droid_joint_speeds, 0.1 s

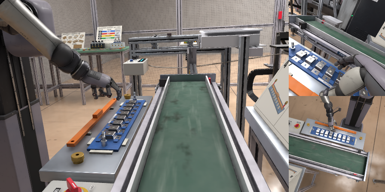R joints 150 62 -11 132 -14 15 -31, 398 -190 925, 1 45 -89, 100 -1 1, 65, tips 13 1 105, 20 78 106, 5 78 105, -8 34 55. Torso joints 830. Base. Camera 656 -964 1138, -16 95 -26, 99 15 -5

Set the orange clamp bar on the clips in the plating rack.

[-0.06, -0.30, -0.20, 0.33, 0.02, 0.54, -0.12, 0.41, 0.000, 0.029, 0.001, 0.000, -0.046, 0.001, 0.000, -0.045, -0.001, 0.000, 0.000, 0.000, 0.000, 0.000, 0.000, 0.00]
